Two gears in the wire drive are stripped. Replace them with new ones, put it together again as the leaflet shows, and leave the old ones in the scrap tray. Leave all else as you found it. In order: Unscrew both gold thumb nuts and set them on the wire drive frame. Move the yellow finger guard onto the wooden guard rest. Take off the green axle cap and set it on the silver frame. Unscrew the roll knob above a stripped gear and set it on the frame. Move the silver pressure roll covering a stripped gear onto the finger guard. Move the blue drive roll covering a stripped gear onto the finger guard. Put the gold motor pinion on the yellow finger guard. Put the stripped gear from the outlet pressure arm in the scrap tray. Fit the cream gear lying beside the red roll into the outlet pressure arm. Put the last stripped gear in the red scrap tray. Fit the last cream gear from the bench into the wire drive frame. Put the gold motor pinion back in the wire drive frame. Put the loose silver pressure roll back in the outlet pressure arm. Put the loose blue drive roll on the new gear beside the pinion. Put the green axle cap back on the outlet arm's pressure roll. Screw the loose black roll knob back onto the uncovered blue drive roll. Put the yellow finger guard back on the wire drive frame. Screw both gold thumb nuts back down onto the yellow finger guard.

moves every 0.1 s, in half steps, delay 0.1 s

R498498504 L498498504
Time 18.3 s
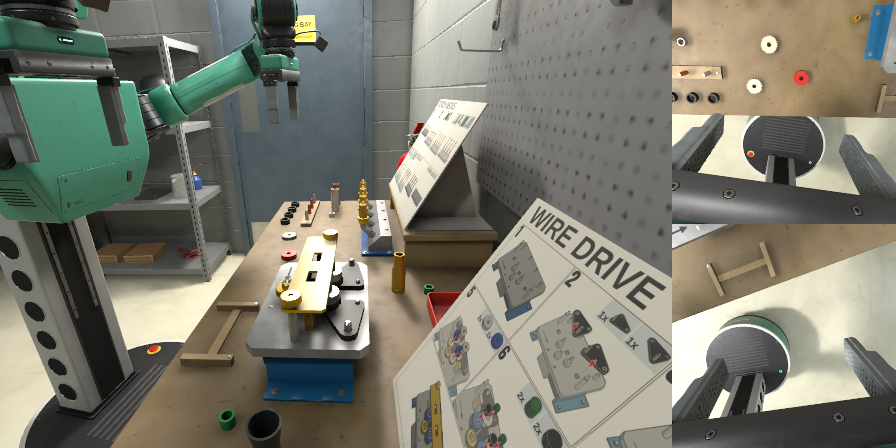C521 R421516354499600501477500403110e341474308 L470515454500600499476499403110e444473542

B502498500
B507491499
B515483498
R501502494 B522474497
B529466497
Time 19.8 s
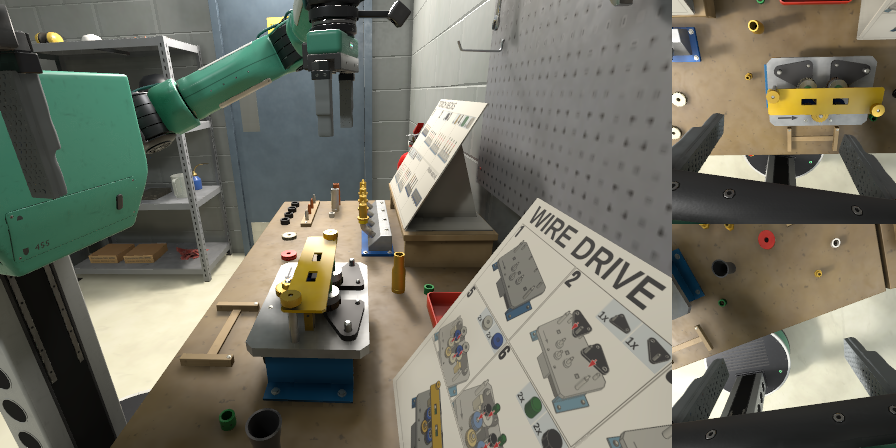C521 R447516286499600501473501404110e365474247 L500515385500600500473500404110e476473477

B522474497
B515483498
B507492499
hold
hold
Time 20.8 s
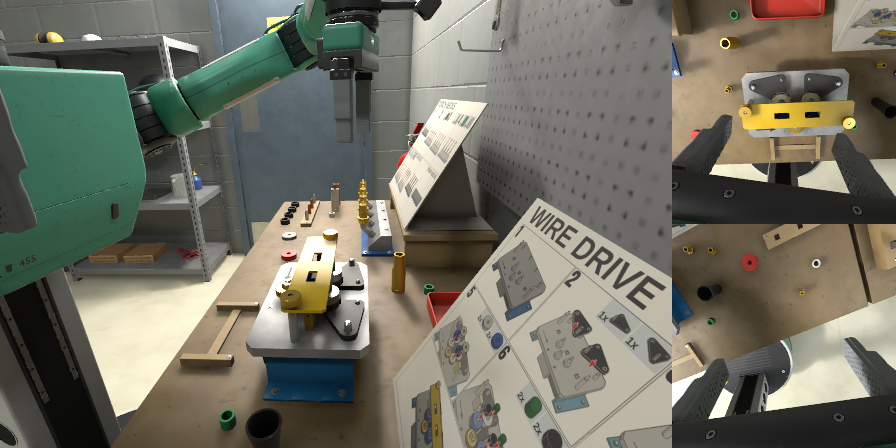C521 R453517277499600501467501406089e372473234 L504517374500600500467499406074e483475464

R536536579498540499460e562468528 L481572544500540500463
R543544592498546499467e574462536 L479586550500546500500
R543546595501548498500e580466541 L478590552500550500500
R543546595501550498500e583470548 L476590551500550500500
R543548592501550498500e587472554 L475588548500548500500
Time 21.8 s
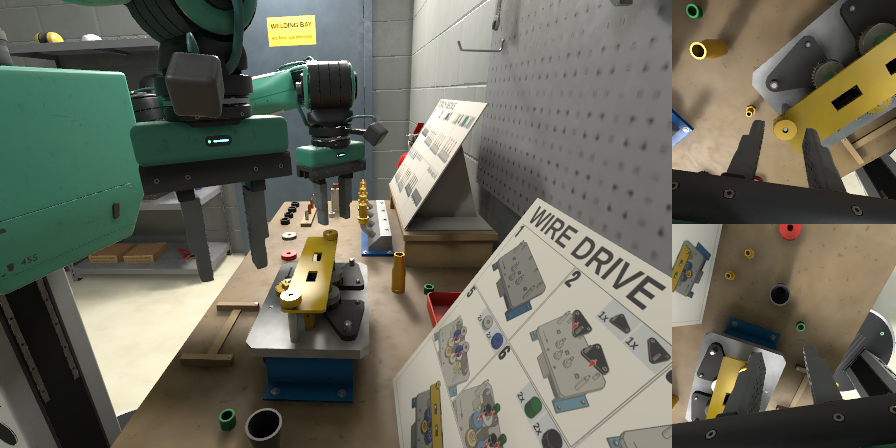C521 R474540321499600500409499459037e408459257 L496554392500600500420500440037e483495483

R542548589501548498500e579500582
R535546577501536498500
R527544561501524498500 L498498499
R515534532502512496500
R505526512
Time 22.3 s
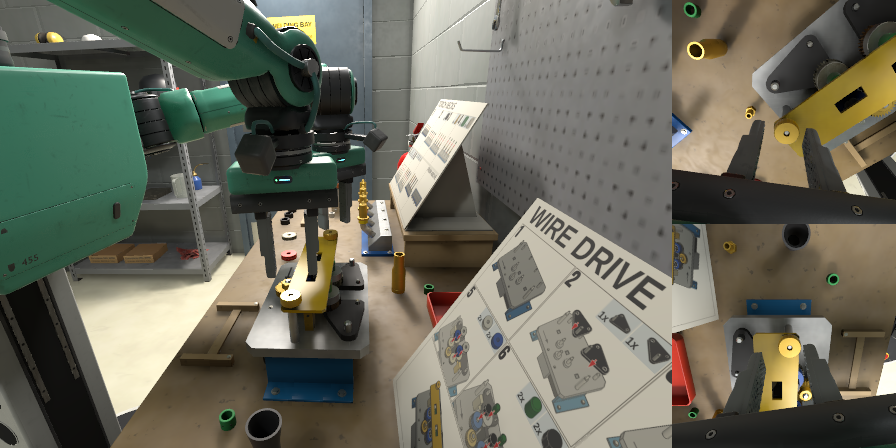C521 R483552341499600500400499491037e427459276 L496555393500600500420500440037e483496484

R498514499501502498500
R498506499
R498502499
hold
hold
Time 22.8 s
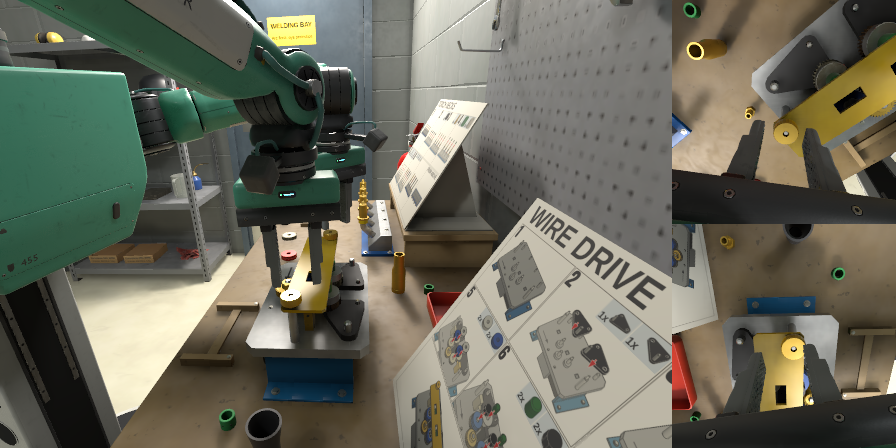C521 R484556341500600500400500492037e429461277 L496555393500600500420500440037e483496484

hold
hold
hold
R496496498 L496496498
L495496497
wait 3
R487502503 L493502505
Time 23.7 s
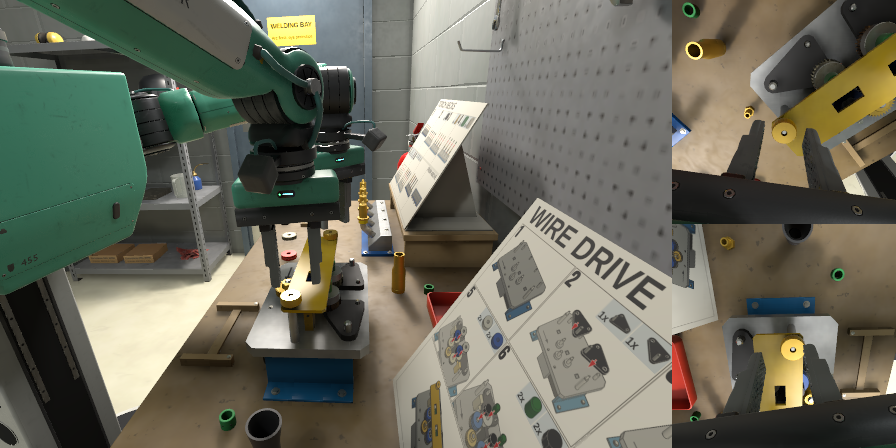C521 R484555341500600500400500492037e429461277 L495555392500600500420500440037e483496483

R480508503502500501500 L486508509
R483522502 L487522507
R493536501e515516506 L494532503
R498534499e516514508 L497528501
R501520498 L500516500
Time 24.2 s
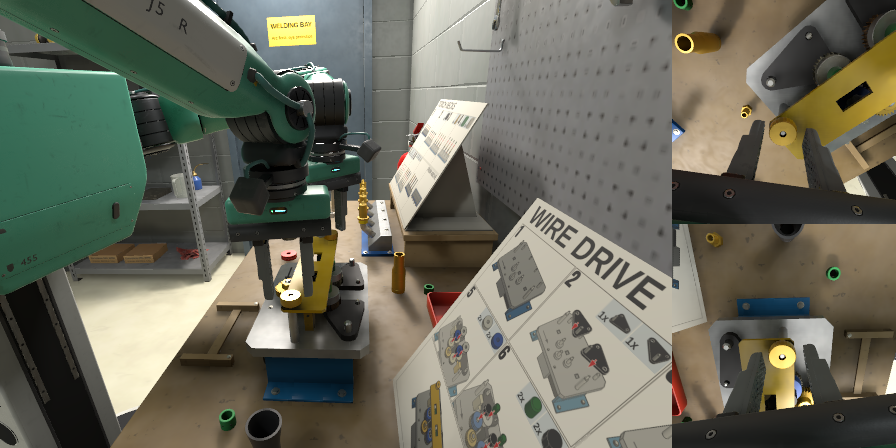C521 R481561342499600501400499492037e429462277 L494560394500600500420500440037e483498485

R498506499 L498506499
hold
hold
R497498501500500500463 L498498499500500500463
hold
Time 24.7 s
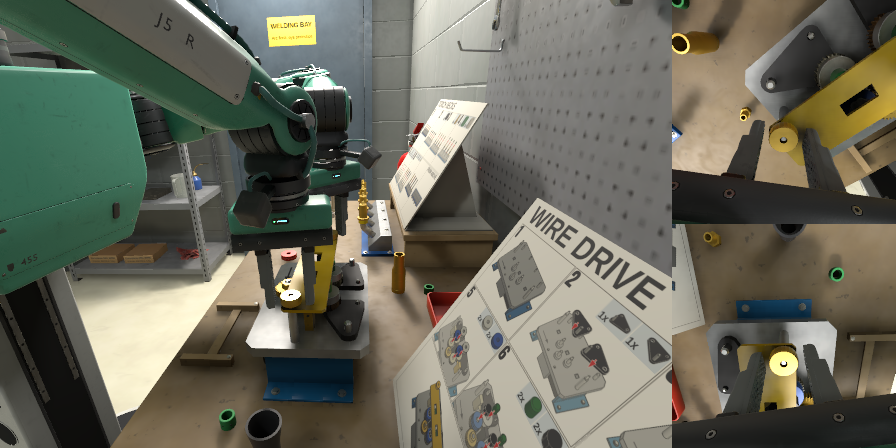C521 R481563342499600501400499492037e430463277 L494562394500600500420500440037e484499485

hold
hold
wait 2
R496500498500450500500 L498498499500452500500e500494500
R496498498500400500500 L498498499500402500500
R496498498500378500500e509542473 L498498499500378500500
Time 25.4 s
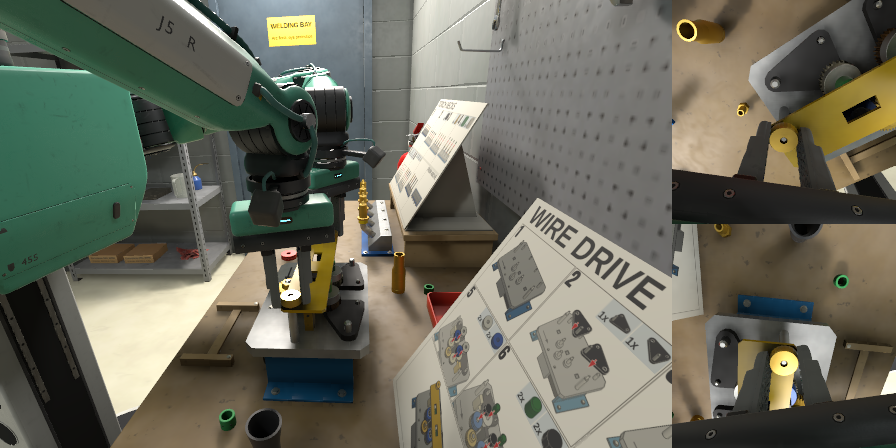C521 R481563342499600501405500469025e431464276 L494562394500600500436500423025e484498484

R496498498500376500500 L498498499498376499500
R496498498500376500500e507538481 L498498499499376497500e499488497
R496498498500376500500 L498498499500376500500
R496498498500376500500e507536486 L498498499500376500500
R496498498500376500500 L498498499500376500500
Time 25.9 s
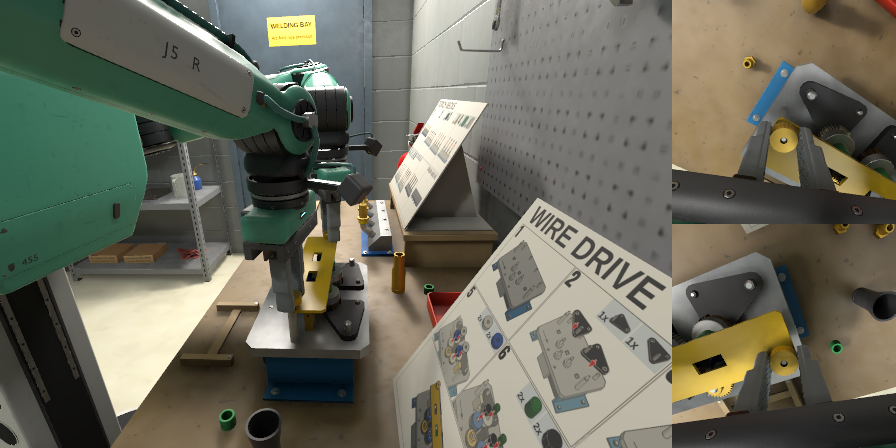C521 R481563342499600501486501401025e432474270 L494562394499600499541500409025e483496484

R496498498500374500500e506532488 L498498499501376498500e500486496
R496498498500374500500 L498498499501376498500
R496498498500376500500e505528491 L498496499501376498500e500486496
R496498498500376500500 L498496499501374498500
R496498498500376500500e505526491 L498496499501374498500e498486495
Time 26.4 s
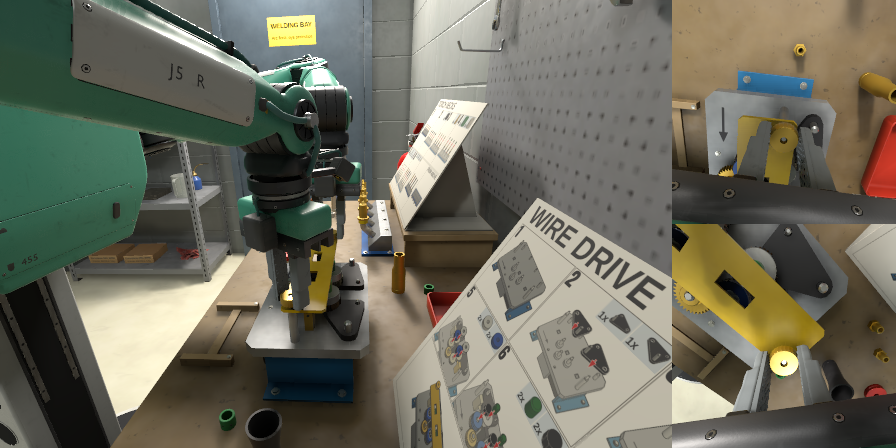C521 R481563342499600501584501445025e433482266 L494562394499600499600501498025e483493484

R496498498500376500500 L499496497501378498500
R496498498500376500500e504524493 L499496497501376498500e498484495
R496498498500376500500 L499496497499376497500
R496498498501376498500e503522495 L499496497501376498500
R496498498501376498500 L499496497501376498500
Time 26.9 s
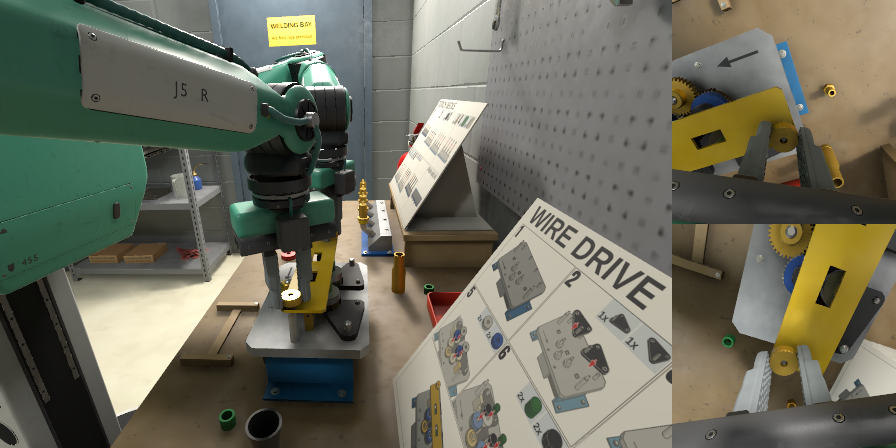C521 R481563342499600501586501552025e434488264 L493562394499600499545501589025e482489484

R496498498501376498500e503520495 L501496498501376498500e497482492
R496498498500376500500 L501496498501376498500
R496498498500376500500e504520497 L500496500501376498500
R496498498500376500500 L500496500501376498500
R496498498500376500500e502516496 L500496500501376498500e497480492
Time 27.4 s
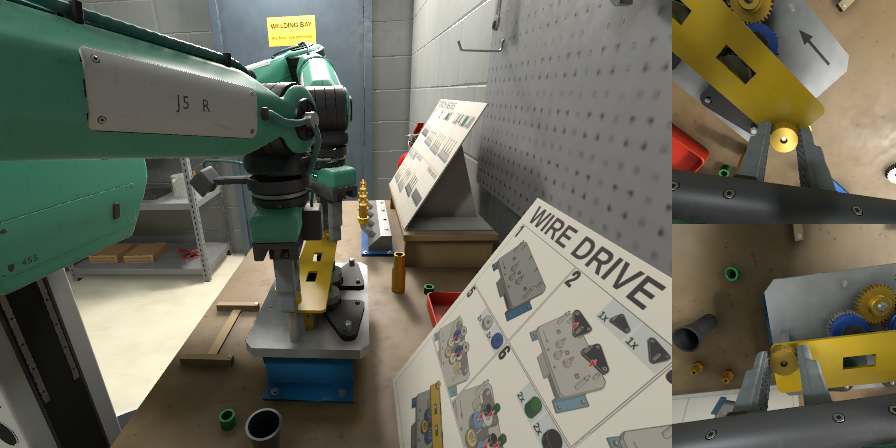C521 R481562342499600500491500600025e434493263 L493562393499600499440500580025e481486483

R496498498500384500500 L500496500501384498500
R496498498500426500500 L500496500501426498500
R496500498500470500500 L500496500501470498500
hold
hold
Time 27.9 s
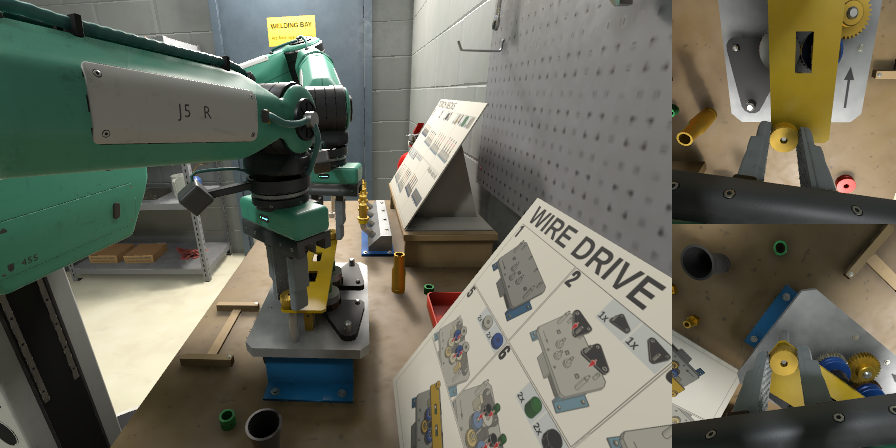C521 R481562342499600500431499572025e435496262 L493562393499600499403500525025e481482482

R496500498500502500510 L500496500501500498510
R496500498500502500508 L500496500501500498508
hold
L497498501500502500500
R499498502500508500500 L497498501500510500500
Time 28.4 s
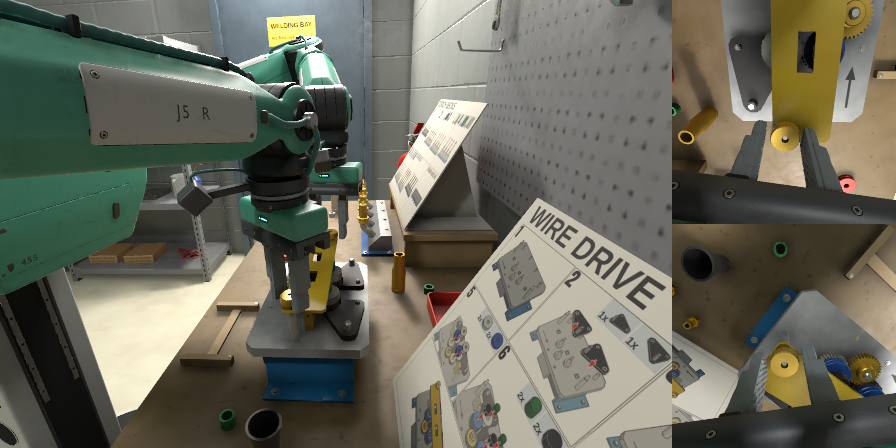C521 R481563341499600500431499572033e434496262 L494561393500600499403500524033e481482482

R499498502500550500500e501492503 L497498501500550500500
R497498501500596500500 L498500499500596500500
R498498499500618500500e498484504 L498500499500618500500e505516498
R498498499500624500500 L498498499500624500500
R498496499500624500500e498482504 L497496501500624500500
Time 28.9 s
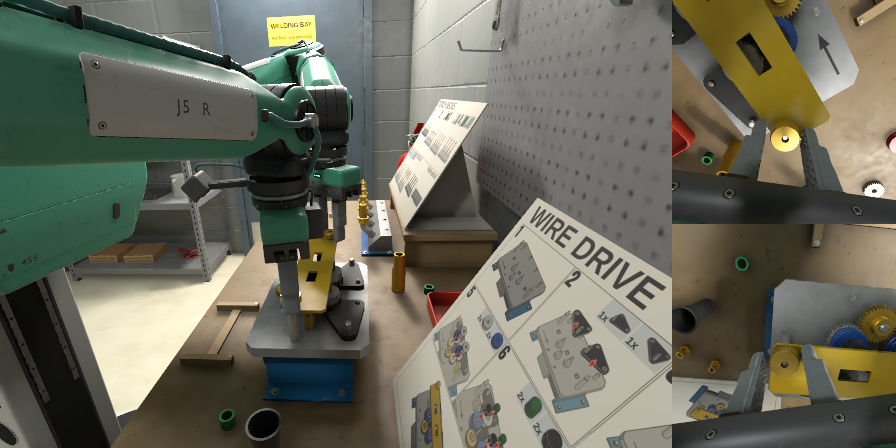C521 R481563341499600500492499600033e434494263 L494562393500600499440500580033e481485482

R497498501500622500500 L497498501500624500500
R498498499500622500500e499482506 L497500501500622500500e505514498
R498500499500626500500 L498500499500624500500
R498496499500624500500e500478509 L496498498500624500500
R498498499500624500500 L496498498500624500500
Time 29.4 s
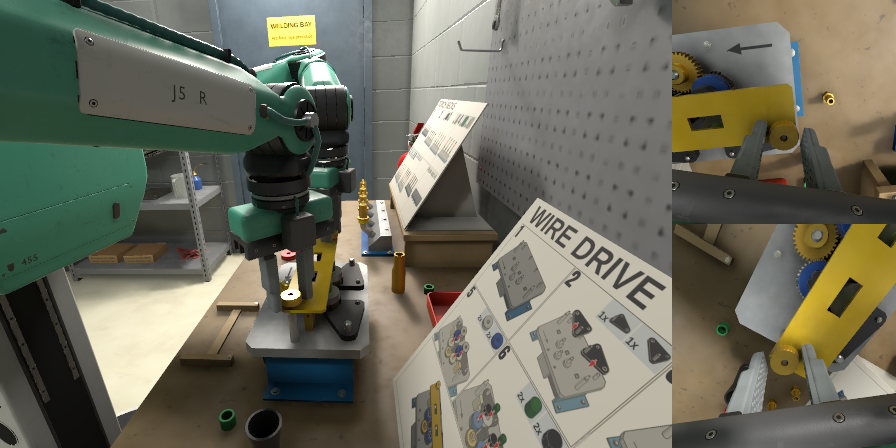C521 R481563341499600501587500550033e434489264 L494562394499600499547501588033e482488483

R497498501500622500500e500480509 L497498501500622500500e504514500
R496498500500624500500 L497500501500624500500
R498498499500624500500e499478511 L498498499500624500500
R498498499499624502500 L498498499500624500500e503512499
R497496501500622500500 L498498499500622500500
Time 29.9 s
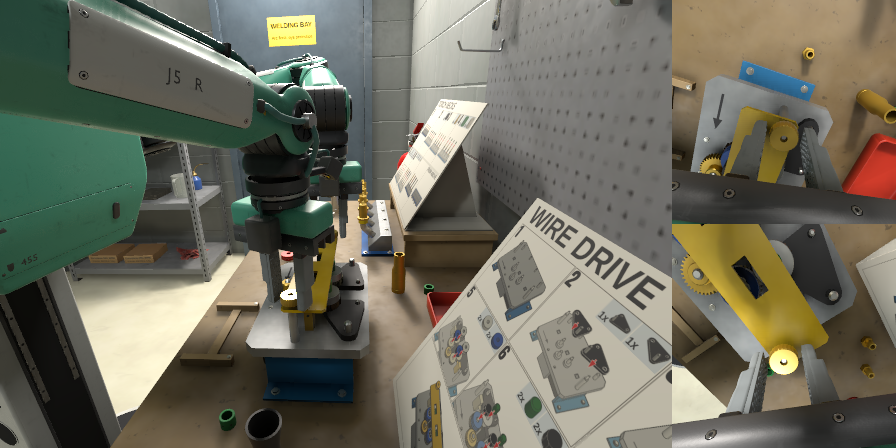C521 R481563341499600501583501444033e433483266 L494562394500600500600500497033e483493484

R497498501500624500500e499476511 L498496499499624502500
R498500499500624500500 L497498501499624502500
R498498499500626500500e499472515 L498498499500626500500e503510499
R498498499500624500500 L497500501500624500500
R498496499500624500500e497468519 L498498499500624500500
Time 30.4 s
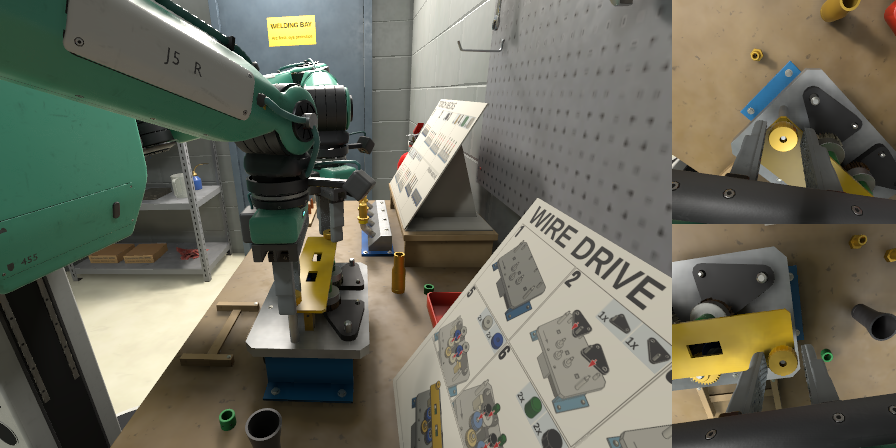C521 R481563342499600500485500401033e432476269 L494562393500600499540500408033e483495484

R498498499500624500500 L498498499500624500500
R498498499500624500500e495466522 L498498499500624500500e502508496
R497500501501624498500 L496500500500624500500
R497496501501616498467e496466525 L496498500500616500467
R498496499500574500500 L497498501500576500500
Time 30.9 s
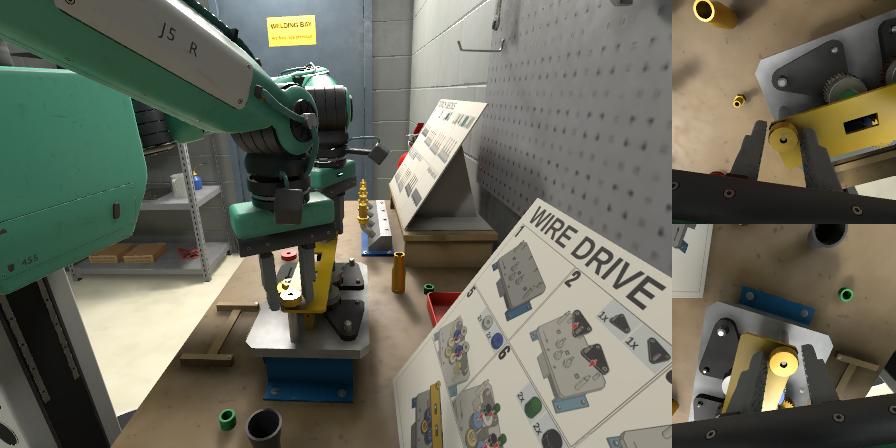C521 R481563342499600501405500470033e431467275 L494562394499600499435499424033e483498485

R498498499500528500500
hold
R496498498500492500500 L498496499500492500500
R496498498500450500500 L498496499500450500500
R496498498500404500500e507534479 L498496499500404500500e500490496
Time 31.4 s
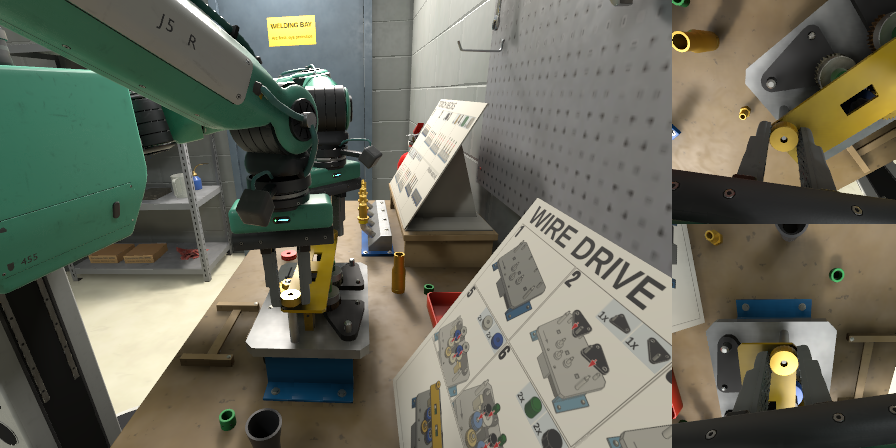C521 R481563342499600501401499486025e431464277 L494562394499600499423499436026e483499485

R496498498500380500500 L498496499500380500500
R496498498500374500500e507540477 L498496499500374500500
R496498498500376500500 L498496499501374498500
R496498498500376500500e506536483 L498496499501376498500e501488494
R496498498500376500500 L498496499500378500500
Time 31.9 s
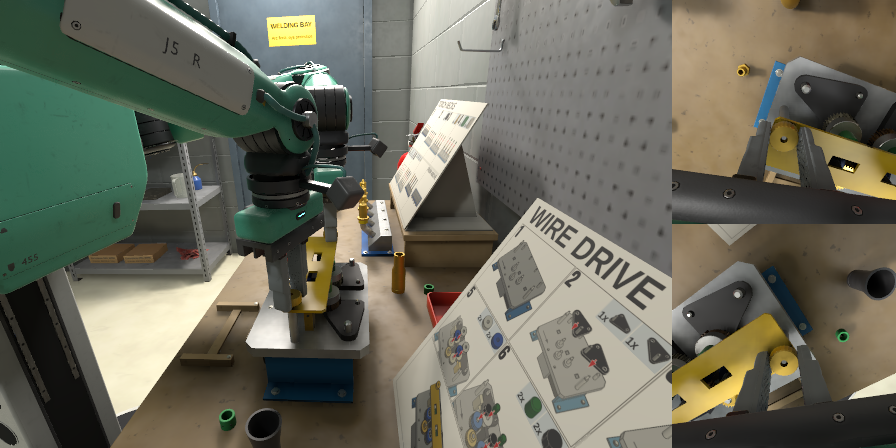C521 R481562342499600501465500407025e432473271 L494562394500600499520499402026e483497485

R496498498500376500500e506534485 L498496499500376500500e501486494
R496498498500376500500 L498496499500376500500
R496498498500376500500e506530489 L498496499501376498500
R496498498500374500500 L498496499503376499500
R496498498500376500500e505528491 L498496499500376500500e499486493
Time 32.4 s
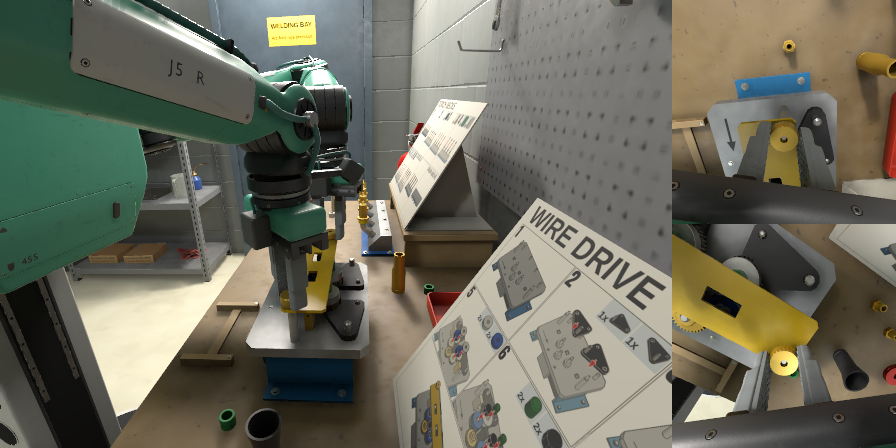C521 R481562342499600501569501428025e433481267 L494562394500600499597500475026e483494484

R496498498500376500500 L498496499500376500500
R496498498500376500500e504524493 L498496499500376500500
R496498498500376500500 L498496499500376500500
R496498498500376500500e503522495 L498496499500376500500e499484493
R496498498500376500500 L498496499500376500500
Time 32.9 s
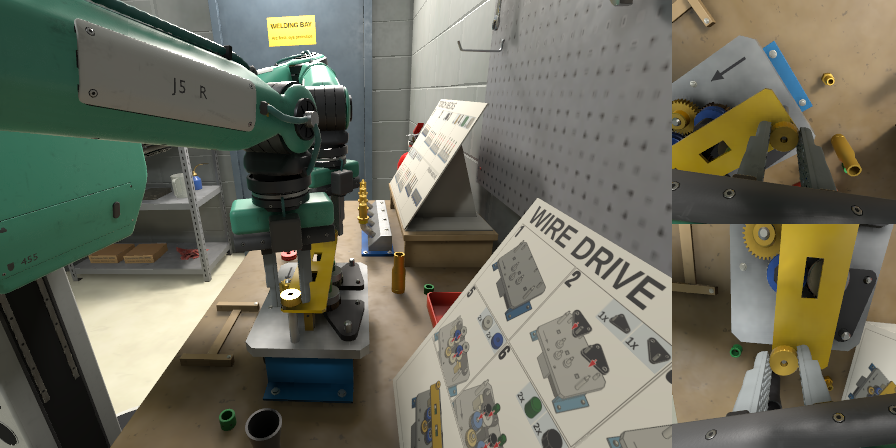C521 R481562342499600501595501531025e434487264 L494562394500600499564501577026e482491484

R496498498500376500500e504520497 L498496499500376500500
R496498498500376500500 L498496499500376500500e497482492
R496498498500376500500 L498496499500376500500
R496498498500376500500e504520497 L498496499501376498500
R496498498500376500500 L500496500501376498500
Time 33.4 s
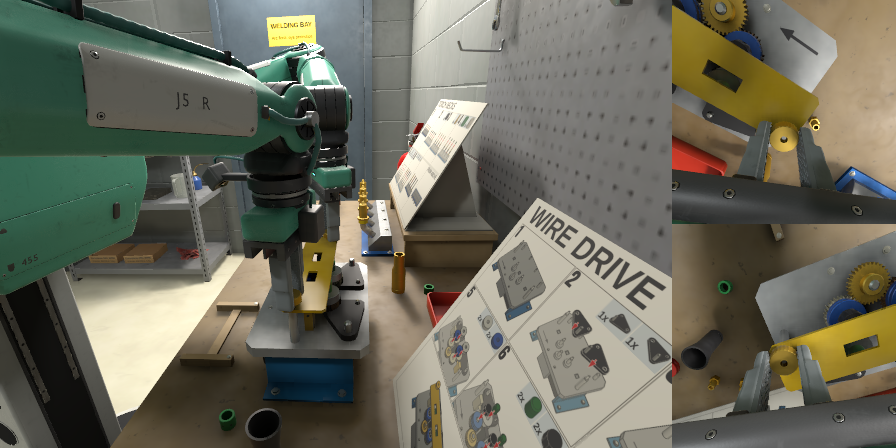C521 R481562342499600500513500599025e434492263 L494562394499600499458501591026e481486483

R496498498500376500500e502516496 L500496500500376500500
R496498498500384500500 L500496500500384500500
R496498498500426500500 L500496500500426500500
R496498498502470501500 L500496500500470500500
Le499492493
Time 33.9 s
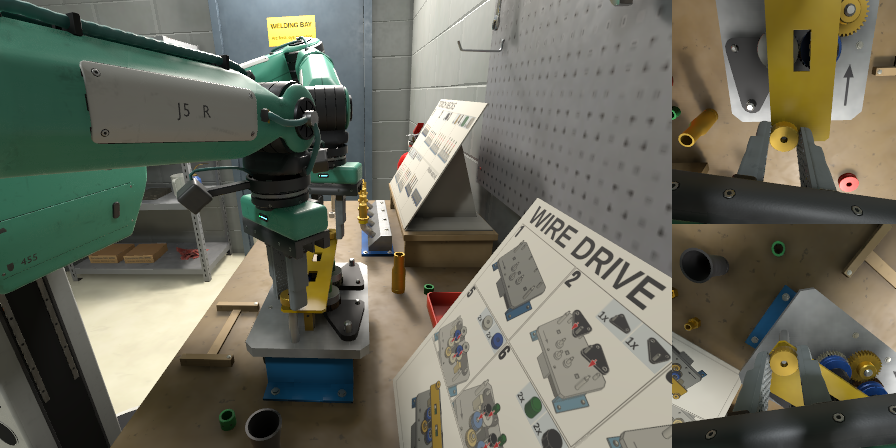C521 R481562341499600500432499573025e435496262 L493562394499600499403500526026e481483482

R498498499500500500500
hold
hold
R498498499500502500510 L500496500503502499510
R498498499500502500508 L500496500503502499508
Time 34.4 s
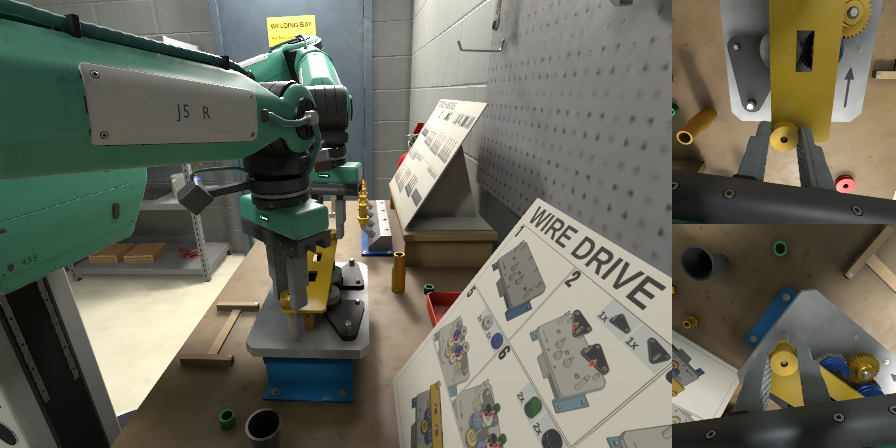C521 R481562341499600501431499572027e435496262 L493562394499600499403500524026e480482482

R497498501500500500500
hold
R497498501500526500500e501492503 L496498500500528500500
R498498499500574500500 L496498500500574500500
R498498499500610500500e500486504 L498498499500610500500
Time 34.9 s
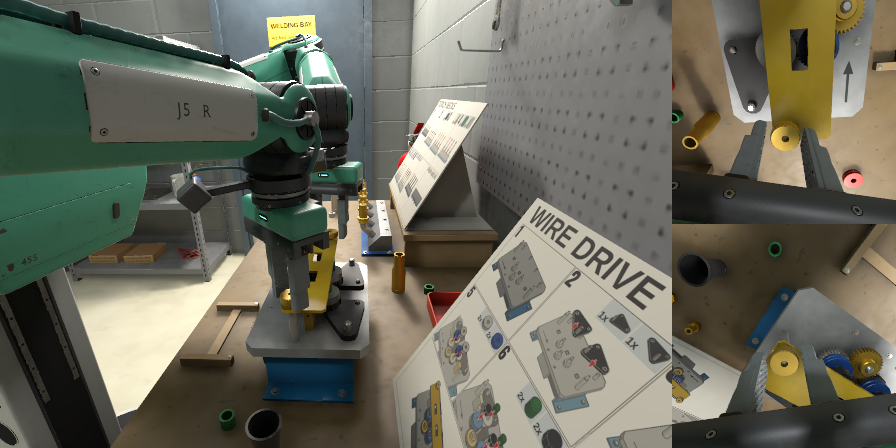C521 R481562341499600501441499581033e434496262 L494561394500600500407500538034e480481481

R497500501500624500500 L498500499500622500500
R497498501500624500500e498482504 L497498501500624500500
R498498499500624500500 L497498501500624500500
R498496499498624499500 L498498499500624500500e504516500
R498498499499624502500e501484507 L498498499500624500500
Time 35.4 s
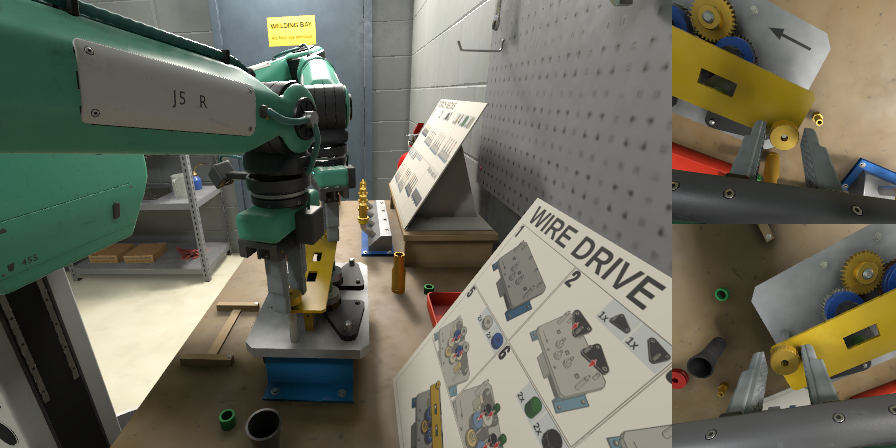C521 R481562341499600501546499589033e434491263 L494561394500600499492501600034e481487483

R498500499500624500500 L496498498500624500500
R498498499500626500500e499480506 L496500500500626500500
R496498500500624500500 L497498501500624500500
R497496501500624500500e500478509 L497498501500624500500e503512499
R498498499500624500500 L498498499500624500500
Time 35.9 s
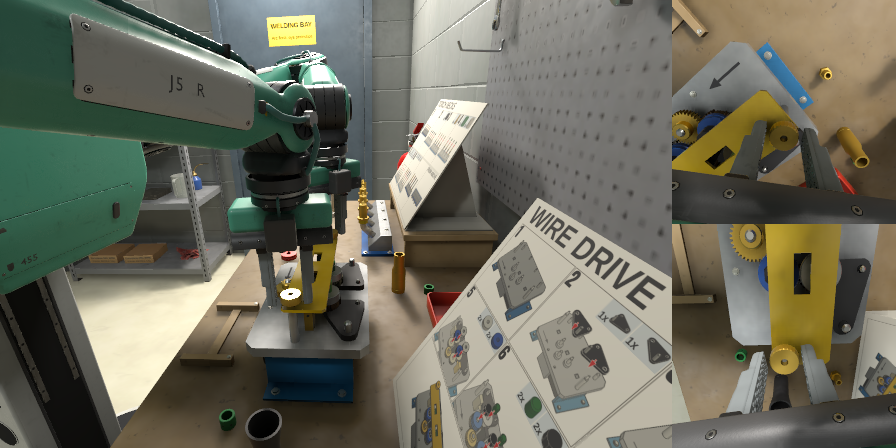C521 R481562341499600501599501486033e433485265 L494561394500600499592501540034e482491484

R498498499500624500500e499478511 L498498499500624500500
R498500499500624500500 L498498499500624500500
R497498501500622500500e500474513 L498498499500624500500e504512497
R498498499500624500500 L498498499500624500500
R498496499500624500500e499472515 L498498499500624500500
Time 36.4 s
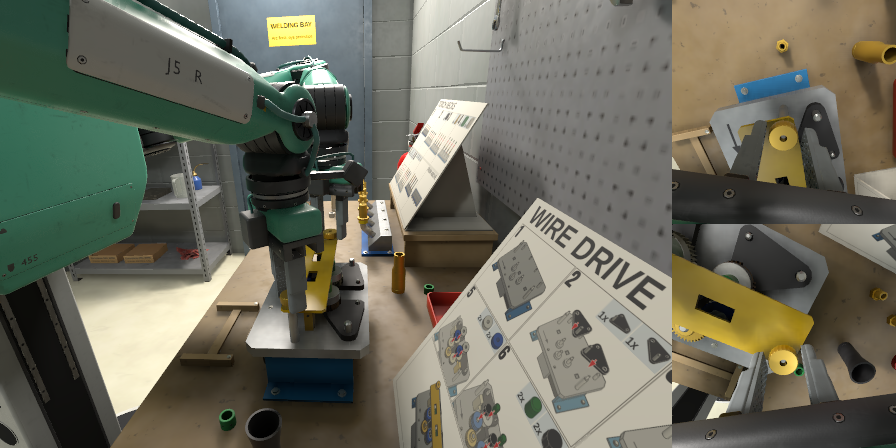C521 R481562342499600500541501409033e433480267 L494561393500600499583500444034e483494484

R498498499500624500500 L497500501500622500500
R497498501500624500500e498470517 L497500501500624500500e501510498
R497498501500622500500 L497498501500624500500
R497496501501624498500e496468521 L498496499500624500500
R498498499501598498467 L498498499500598500467
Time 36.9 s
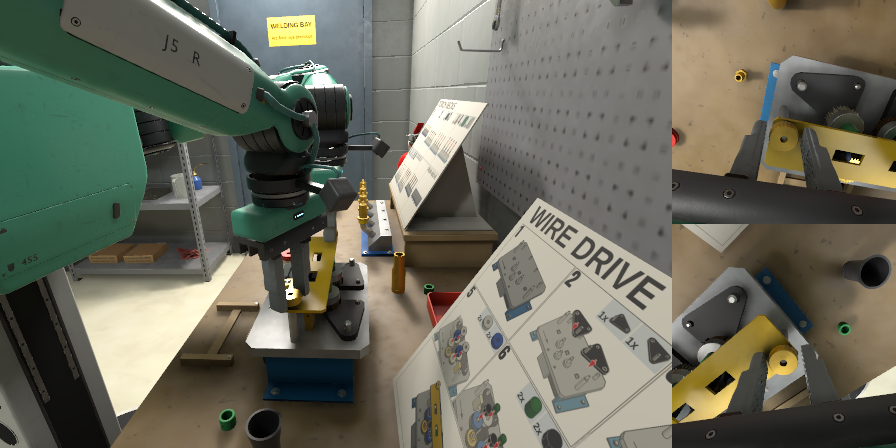C521 R481562342499600500436499424033e432472271 L494561394500600499486499401034e483497485

R498498499500550500500 L496500498500550500500
R496500498502514501500 L496498498501514498500
hold
R496500498500472500500e504508497 L498498499500472500500
R496500498500424500500 L498498499500424500500
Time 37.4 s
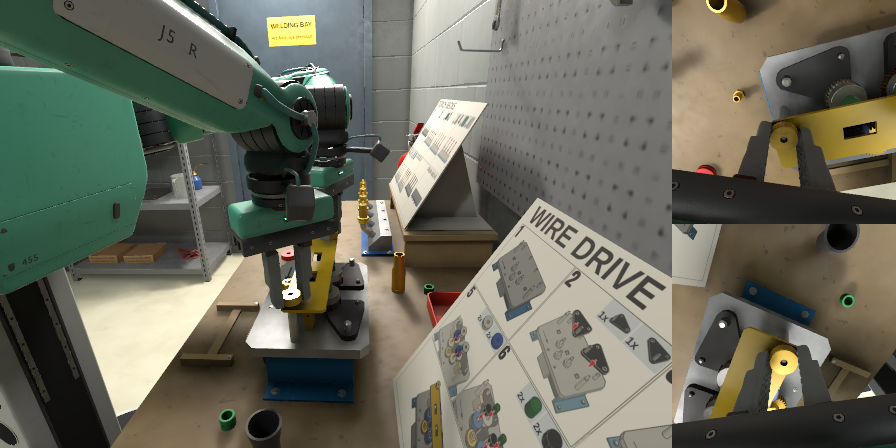C521 R481562342499600501415500448025e431469273 L494561394500600499455499411025e483498485

R496500498500390500500e506534483 L498498499502390501500e501488494
R496498498500376500500 L498498499502378501500
R496498498500376500500e507534486 L496498498501376498500
R496498498500376500500 L496498498501376498500
R496500498500374500500e506532488 L498498499501374498500e501486494
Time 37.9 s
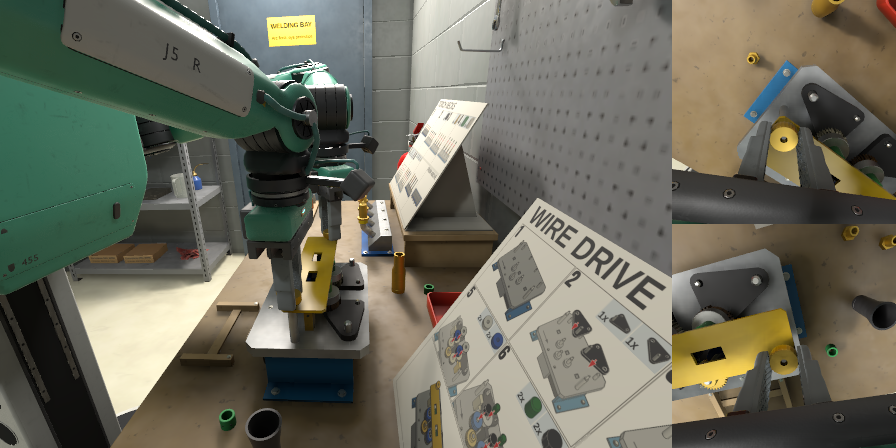C521 R481562342499600501498501400025e432475269 L494561394500600499551500414025e483496485

R496500498500376500500 L498498499500376500500
R496500498500376500500e506530489 L498498499500376500500
R496500498500376500500 L498498499500376500500e499486493
R496500498500376500500 L499498497500376500500
R496500498500376500500e505528494 L499498497500376500500
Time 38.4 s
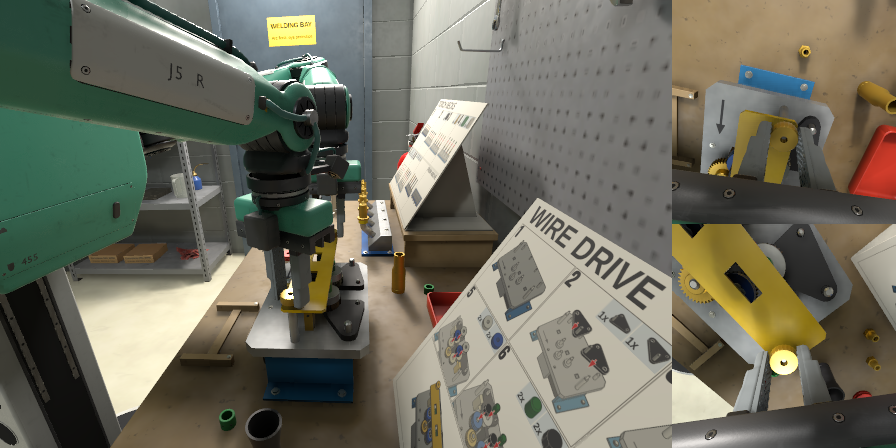C521 R481562342499600501589501455025e433482266 L494561394499600499600501509025e482492484

R496500498500376500500 L499498497500376500500
R496500498500374500500e503524495 L499498497500374500500e500486496
R496500498500376500500 L499498497500376500500
R496500498500376500500e503522495 L501498498500376500500
R496500498500376500500 L501498498501374498500
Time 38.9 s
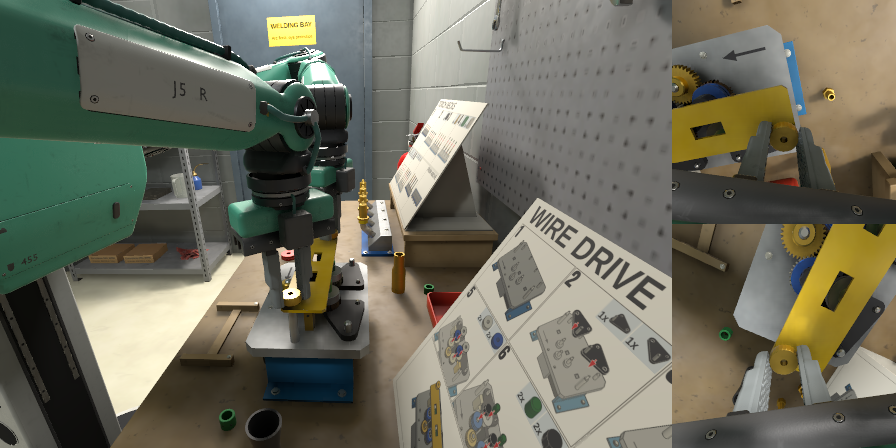C521 R481562342499600500579500561025e434489264 L493561394499600499535501594025e482489484

R496500498500378500500e502520496 L500498500501376498500e498480490
R496498498500376500500 L500498500500378500500
R496500498500376500500e502518496 L500498500501378498500
R496498498500376500500 L500498500501374498500
R496498498500376500500e502516496 L500496500500374500500e497480492
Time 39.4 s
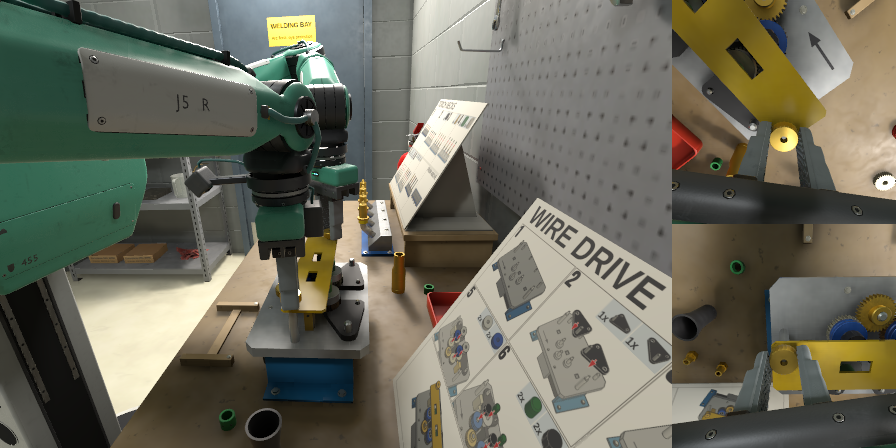C521 R481562342499600500480499598025e434494263 L493561393500600499431500572025e481485483

R496498498500402500500 L500496500500402500500
R496500498500450500500 L500498500501452498500
hold
hold
hold
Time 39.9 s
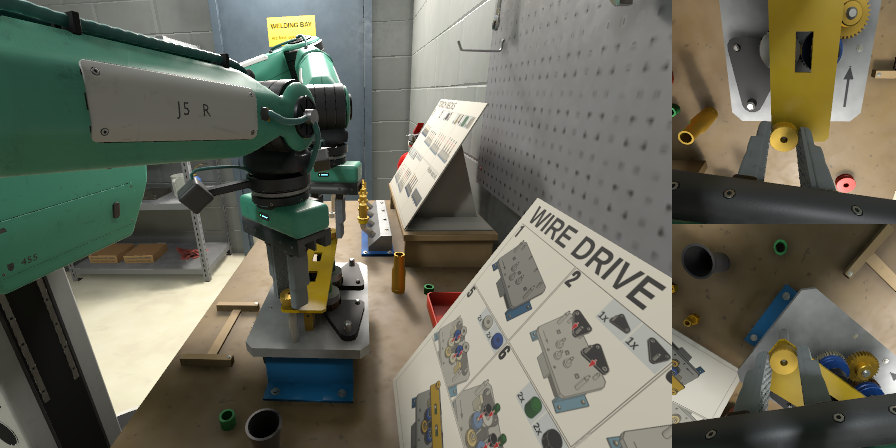C521 R481562342500600501431499572025e435496262 L493561393499600499403500525025e480482482

R496500498500502500510 L500498500500500500510
R496500498500502500508 L500498500500500500508
hold
hold
R497498501500526500500 L497498501501528498500
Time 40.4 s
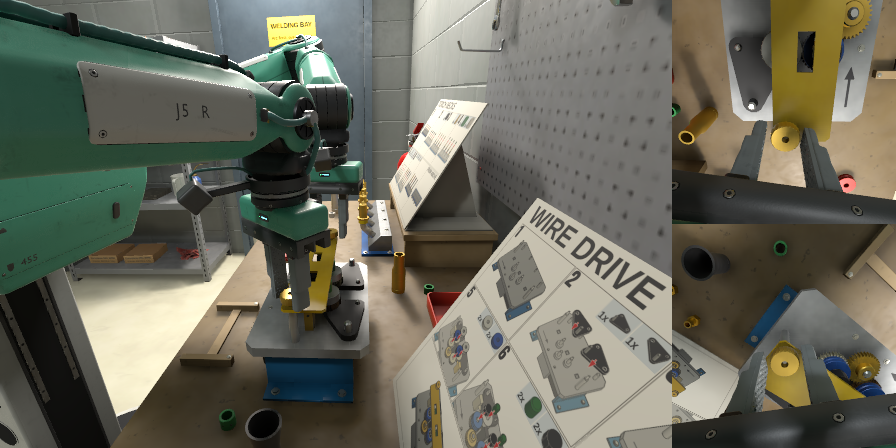C521 R481562341499600501431499573033e434496262 L494561393499600499403500525033e480482482

R497498501500574500500e502490505 L497498501501574498500
R498498499500610500500 L497498501500610500500
R498496499500622500500e500484504 L498498499502622501500e506518501
R498498499500624500500 L498498499502624501500
R497498501500624500500e501482507 L496498498500624500500
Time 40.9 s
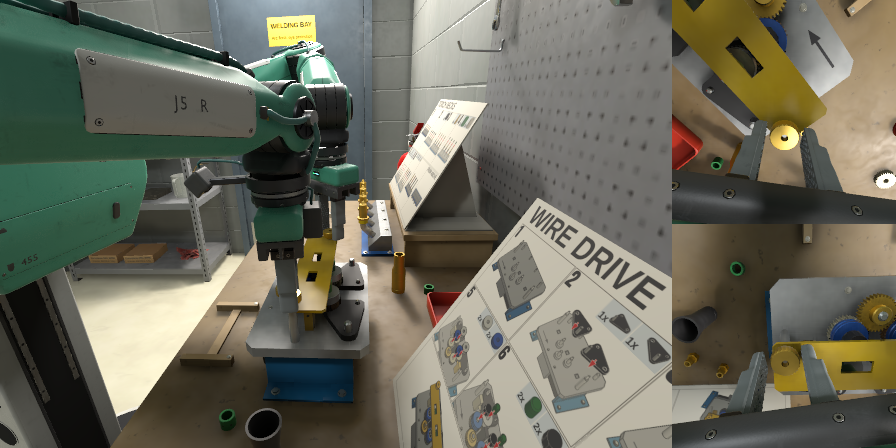C521 R481562341499600501503499600033e434494263 L494561394500600500449500586033e481485483

R497500501500624500500 L497500501500624500500
R497496501500624500500e499480506 L497498501500624500500e504514502
R498498499500624500500 L497498501500624500500
R498498499500624500500e499480506 L498498499500624500500
R498498499500624500500 L498498499500624500500
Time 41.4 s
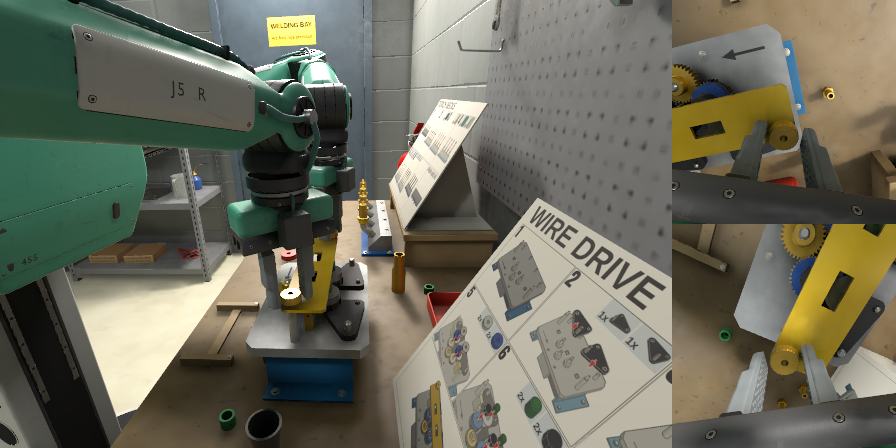C521 R481562342499600501591500541033e434489264 L494561394500600500556500583033e482489483

R498498499500624500500e500480509 L498498499500624500500e503512499
R498498499500624500500 L496498498499624502500
R498498499500624500500e499476511 L496498498500624500500
R497498501500624500500 L497500501500622500500
R497498501500624500500e498474512 L497498501500624500500e504512500
